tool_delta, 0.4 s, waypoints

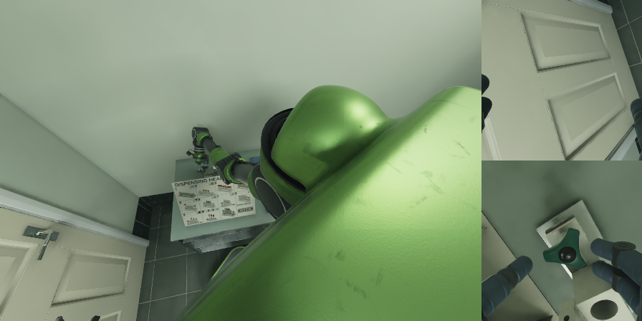R -232 854 548, 0 100 0, 21 0 98, 55, tips 0 -36 145, 12 35 147, -12 36 147. L -570 808 -163, -65 71 28, 65 71 -27, 126, tips 0 75 145, 12 -74 147, -12 -74 147. Base. Head -52 55. Camera 992, 0 82 57, 100 0 0

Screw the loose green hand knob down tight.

R499501515500500485501t500500500i500501499m500500500 L500500500 B500500500 E500500
